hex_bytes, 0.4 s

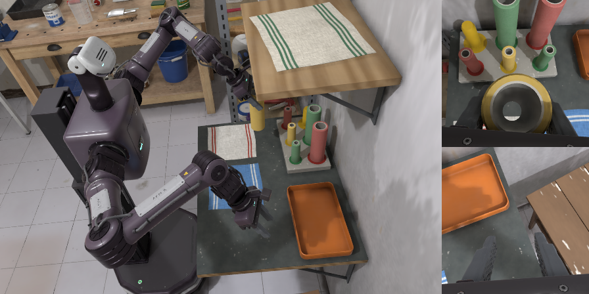R 28 899 524, 48 87 -12, -24 0 -97, 45. L 45 851 1025, 58 81 -7, -12 0 -99, 55. Base. Camera 1114, -9 72 68, 99 12 0

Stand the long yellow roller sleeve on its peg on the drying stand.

7FF7FC7FD8008008009729CE4BD8CB8CC80A6EF8C1800800800
